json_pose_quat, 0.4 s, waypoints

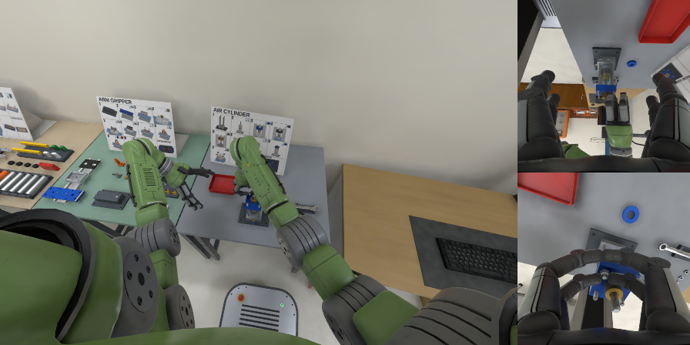R 500 112 152, 0 0 -100, 33 -94 0, 0, tips 18 -7 130, 18 5 130, -18 12 131, -18 -11 131. L 449 281 201, 0 -65 -76, 100 0 0, 126, tips 18 74 147, 18 -74 147, -18 -74 147, -18 74 147. Base. Camera 106 13 839, 58 8 -81, 14 -99 0
{"right": {"position": [0.500, 0.112, 0.152], "rotation": [0.000, 0.986, 0.168, 0.001], "gripper": 0.000, "thumb": [0.018, -0.007, 0.130], "index": [0.018, 0.005, 0.130], "middle": [-0.018, 0.012, 0.131], "ring": [-0.018, -0.011, 0.131]}, "left": {"position": [0.449, 0.281, 0.201], "rotation": [0.242, 0.665, 0.663, -0.244], "gripper": 0.126, "thumb": [0.018, 0.074, 0.147], "index": [0.018, -0.074, 0.147], "middle": [-0.018, -0.074, 0.147], "ring": [-0.018, 0.074, 0.147]}, "base": [0.000, 0.000, 0.000]}

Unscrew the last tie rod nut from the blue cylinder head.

{"right": {"position": [0.491, 0.122, 0.152], "rotation": [0.001, 0.859, 0.511, 0.000], "gripper": 0.001, "thumb": [0.018, 0.000, 0.126], "index": [0.018, -0.007, 0.122], "middle": [-0.018, -0.003, 0.122], "ring": [-0.018, 0.004, 0.122]}, "left": {"rotation": [0.242, 0.667, 0.662, -0.242]}}
